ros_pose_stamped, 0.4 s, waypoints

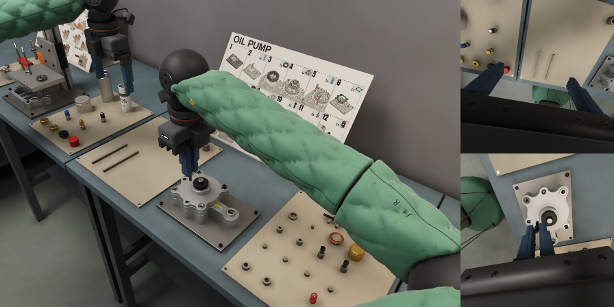R 641 38 912, 0 -1 -100, 100 0 0, 9. L 699 361 982, -1 0 -100, 0 -100 0, 110. Base. Camera 251 -380 1388, 62 50 -61, 64 -77 3
right_pose: {position: {x: 0.6412, y: 0.0384, z: 0.9123}, orientation: {x: 0.707, y: 0.707, z: -0.003, w: 0.001}}
right_gripper: {position: 0.0089}
left_pose: {position: {x: 0.6987, y: 0.3608, z: 0.9824}, orientation: {x: -1.000, y: -0.001, z: 0.003, w: 0.002}}
left_gripper: {position: 0.1099}
base: {forward: 0.0000, left: 0.0000, turn_left: 0.000}

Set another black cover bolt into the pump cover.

right_pose: {position: {x: 0.6288, y: 0.0753, z: 0.8860}, orientation: {x: 0.707, y: 0.708, z: -0.002, w: 0.000}}
right_gripper: {position: 0.0068}
left_pose: {position: {x: 0.6986, y: 0.3609, z: 0.9824}, orientation: {x: -1.000, y: -0.001, z: 0.003, w: 0.001}}
